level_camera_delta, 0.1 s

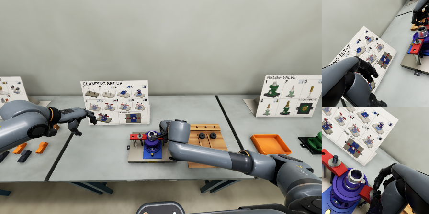R 16 559 315, -10 99 -6, -14 4 99, 10, tips 17 27 108, 25 63 109, 6 44 68, -13 42 60. L -346 465 308, 0 100 0, -47 0 -88, 57, tips 17 -10 124, 27 -84 125, 6 -84 125, -13 -40 67. Base. Head -4 47. Camera 688, 0 73 68, 100 0 0

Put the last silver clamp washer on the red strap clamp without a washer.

R500500500500500500498t500501500i500499500m500500500r500500500 L500500500500500500499t500501500i500500500m500499500r500500500 B500500500 E500500
